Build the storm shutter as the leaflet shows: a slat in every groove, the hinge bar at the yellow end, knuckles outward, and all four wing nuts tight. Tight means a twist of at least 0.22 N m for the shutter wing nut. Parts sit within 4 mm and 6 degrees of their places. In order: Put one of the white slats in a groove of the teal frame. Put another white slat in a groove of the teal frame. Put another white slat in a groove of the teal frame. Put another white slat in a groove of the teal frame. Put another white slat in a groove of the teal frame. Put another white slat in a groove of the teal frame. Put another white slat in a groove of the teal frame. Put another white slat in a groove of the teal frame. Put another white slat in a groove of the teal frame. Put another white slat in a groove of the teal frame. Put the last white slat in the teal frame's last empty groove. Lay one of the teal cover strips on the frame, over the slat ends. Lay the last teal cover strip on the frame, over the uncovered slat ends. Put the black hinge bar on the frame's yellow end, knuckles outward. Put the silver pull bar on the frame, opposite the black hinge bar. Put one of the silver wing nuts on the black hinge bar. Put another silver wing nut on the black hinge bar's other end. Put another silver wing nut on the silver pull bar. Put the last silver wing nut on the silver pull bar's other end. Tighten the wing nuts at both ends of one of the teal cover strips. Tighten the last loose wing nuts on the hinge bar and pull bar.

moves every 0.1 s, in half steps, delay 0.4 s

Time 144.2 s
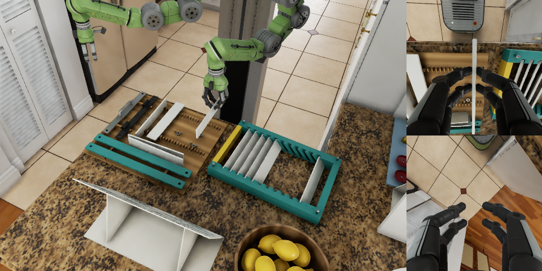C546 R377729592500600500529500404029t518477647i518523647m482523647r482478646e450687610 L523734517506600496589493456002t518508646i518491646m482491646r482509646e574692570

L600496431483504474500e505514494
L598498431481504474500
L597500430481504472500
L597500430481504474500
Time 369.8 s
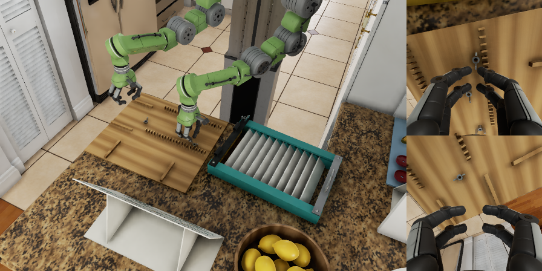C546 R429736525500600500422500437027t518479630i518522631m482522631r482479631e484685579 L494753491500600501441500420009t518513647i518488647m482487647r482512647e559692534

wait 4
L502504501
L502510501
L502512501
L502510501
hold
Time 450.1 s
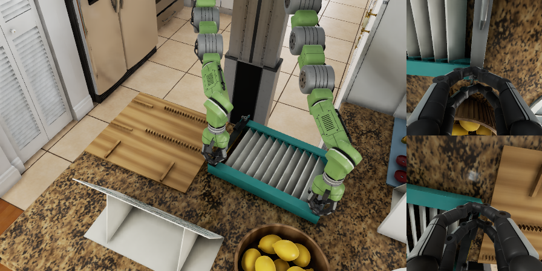C546 R519744455501600499403501526000t518493646i518501646m482507647r482499645e512676533 L604745405499600499591501458000t519501645i518492645m482501642r482509647e600672483

R501474507500466500500 L500474509500464500500
R501460507500484500500 L502458510500484500500
R502448510500486500500 L505450516500494500500
R507450517500476500500 L511450523500494500500
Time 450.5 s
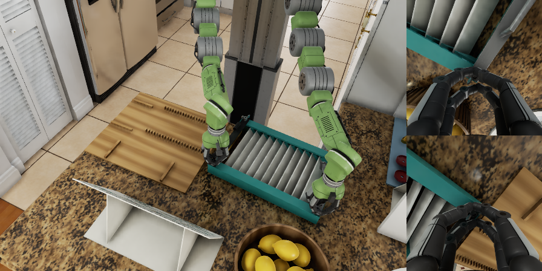C546 R519745455500600500402501479000t518493645i518502646m482507647r482499645e512678533 L605746405500600500600500503000t519502645i518493644m482501642r482509647e600673483

R516468530500456500500 L521468539500490500500
R525488544500436500500e509528527 L535486555500486500500
R532500554502420501500e512540535 L552500575502480501500
R536500558501412498500 L566502588502476501500
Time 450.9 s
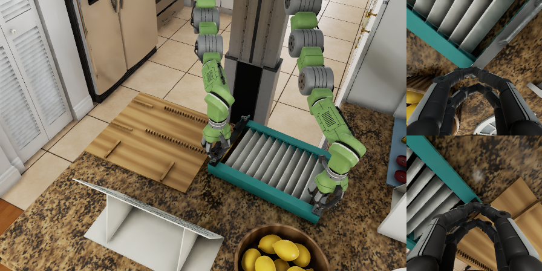C546 R519736456500600500407500464000t518493645i518502646m482507647r482499645e512676533 L606737407500600500599500516000t519502645i518493644m482501642r482509647e601674484

R537502561503410499500 L574506599503474499500
R534502557502410501500 L575504600503474499500
R533502554502408501500 L572504598503474499500
R533502554501408498500e508508515 L567502594503474499500e520540559
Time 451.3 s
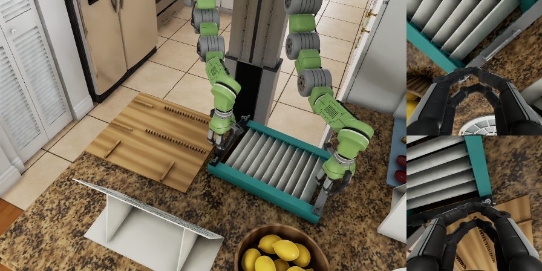C546 R525734465500600500436500423000t518493645i518502646m482507647r482499645e514682540 L615735419499600499596501528000t519502645i518493644m482501642r482509647e604683494

R535502555501408498500e511530532 L559500583503476499500e516522553
R537504556500408500500e513538533 L554500571503480499500e514502545
R538506554502410501500e513522533 L545500562503484499500e510492538
R539506553502410501500e511506532 L535502551502488501500e506492532
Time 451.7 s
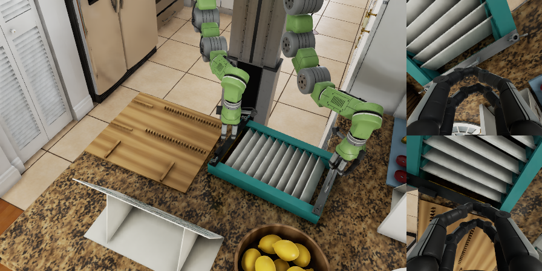C546 R533734477500600500499500400000t518493645i518502646m482507647r482499645e517688550 L631735440500600499588501547000t519502645i518493644m482501642r482509647e609693510

R539502553500410500500e509498536 L524502537502492501500
R537498552501410498500e507494535 L513500524503494499500
R534498553502414501500e505494534 L505498513
R531502551502420501500e505498531
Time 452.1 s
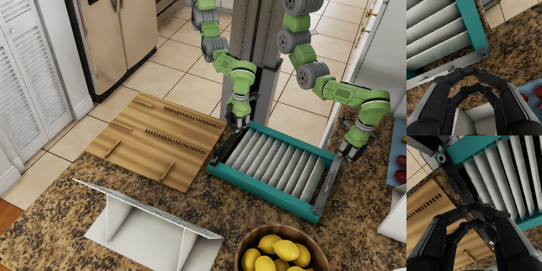C546 R541735488500600500562500422000t518493645i518502646m482507647r482499645e519694558 L641735454500600499581501559000t519502645i518493644m482501642r482509647e612696521

R526502542502434501500e504500524
R520500532501446498500e503496517 L499498502
R513500522501462498500
R510502516500476500500
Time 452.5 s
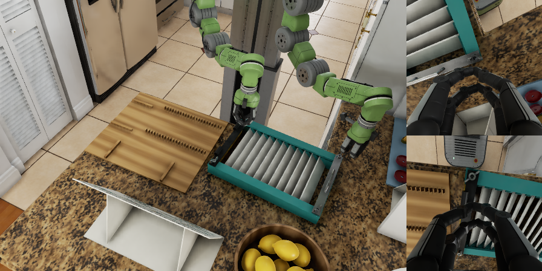C546 R549735499499600500597500476000t518493645i518502646m482507647r482499645e520694567 L644736458500600500579500562000t519502645i518493644m482501642r482509647e612696525

hold
hold
R499498502500500500500
hold
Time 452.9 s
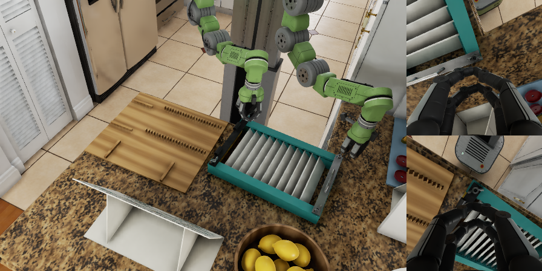C546 R553735505500600500599500514000t518493645i518502646m482507647r482499645e521694572 L644736458500600500579500562000t519502645i518493644m482501642r482509647e612695524

hold
hold
L499498502
L500500500
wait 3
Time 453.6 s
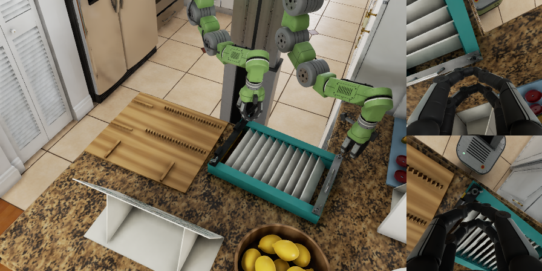C546 R554735505500600500599500515000t518493645i518502646m482507647r482499645e521694572 L644736458500600500579500562000t519502645i518493644m482501642r482509647e612695524

R496504516t500529481i500462468m500456465r500537469 Lt500473480i500539472m500531475r500457466
R497508530500502500500t500516491i500479485m500473483r500520486 Lt500488491i500523487m500515490r500473483
R496514540500504500500t500498499i500503498m500498496r500496499 Lt500506499i500500499m500493501r500497496
R497520543500506500500t500500501i500501500m500497499r500498501 Lt500500501i500498502m500495504r500495499
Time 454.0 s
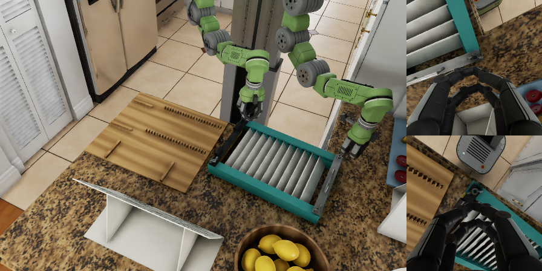C546 R554735505500600500599500515000t518493645i518502646m482507647r482499645e521694572 L644736457500600500579500562000t519502645i518493644m482501642r482509647e612695524

R498524535t500501502i500500501 Lt500498501i500499503
R498526521 Lt500497501
R498524508t500502500i500499500m500498499r500501500 L499498502i500503501
R498520504503508499500t500509495i500486493m500485493r500514493 Lt500495498i500505498m500507497r500492497
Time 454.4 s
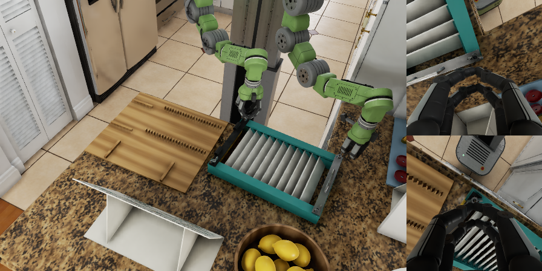C546 R553738511500600500599501513000t518492645i518505645m482507646r482495645e519696576 L644736457500600500579500562000t519507645i518494644m482497643r482509646e612695524

R499510502501544498500t500520489i500470482m500469482r500530482 Lt500483492i500521489m500522488r500477488
R498502504500582500500t500530480i500458467m500457467r500542467 Lt500473482i500535475m500537474r500463473
R497498505500600500500t500532477i500456463m500456462r500544463 Lt500468477i500542466m500543465r500456464
R497496505500590500500 Lt500468476i500542465m500543464r500456463
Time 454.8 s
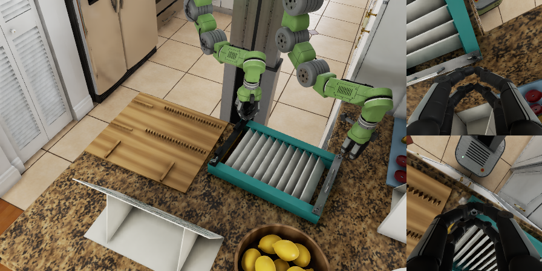C546 R553743514500600500599500511000t518493647i518506647m482507647r482494647e518699581 L644736457500600500579500562000t519506647i518493647m482493647r482507647e612695524

R498492504500512500500 Li500543464m500543463r500456462
R498488504500428500500t500530478e503512495 Le501498498
R499484502498388499500 Li500543465
R499484502500380500500
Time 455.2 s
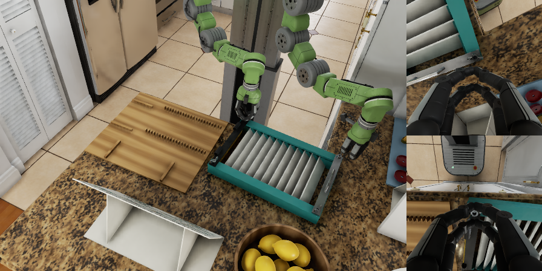C546 R553744515500600501589500454000t518496645i518504646m482505646r482496646e517697581 L644736457500600500579500562000t519503646i518494646m482496646r482505646e612695524

R499486502500380500500
R501494503500380500500
R500498504498380499500e500502500
R498498504498380499500
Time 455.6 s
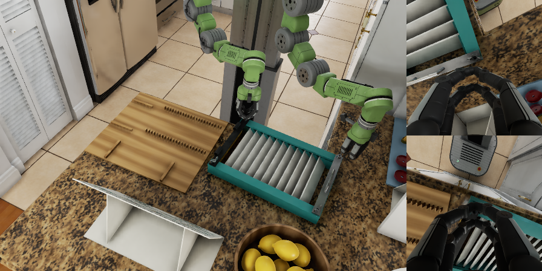C546 R553741515500600500600500502000t518496645i518505646m482505646r482496646e517698581 L644736457500600500579500562000t519503646i518494646m482496646r482505646e612695524

R498500504500382500500e501500498
R499500502500382500500e501498498
R499500502498380499500
R498502504498380499500e500502500 L498498504
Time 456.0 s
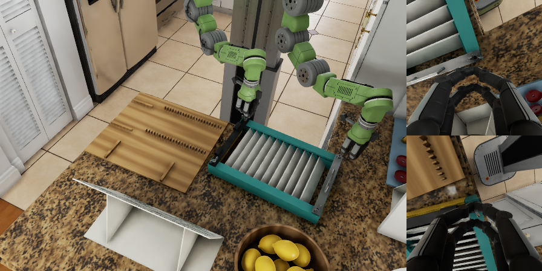C546 R553740514500600500561500579000t518496645i518505646m482505646r482496646e518699580 L644736457500600500579500562000t519503646i518494646m482496646r482505646e612695524

R498504504498380499500 L494502513500498500500
R500508504500384500500 L487508522500494500500
R500512504500404500500 L479514534497492501500
R501514503498440499500 L477520538497492501500
